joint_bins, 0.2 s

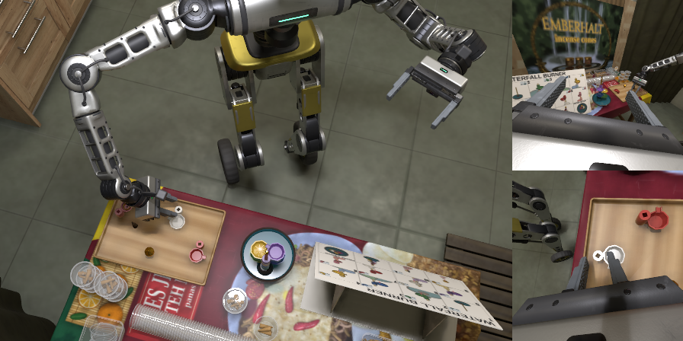R joints 69 80 -108 84 -48 50 -101, 360 -406 778, 11 52 -85, 98 -20 0, 34. L joints 6 41 21 130 -78 65 -36, 398 200 1128, 52 -84 -13, -85 -51 -13, 110. Torso joints 412. Camera 821 -287 2070, -36 10 -93, 26 97 0

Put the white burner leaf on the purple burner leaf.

132 119 112 125 136 117 125 80 128 128 128 128 128 128 128 255 128
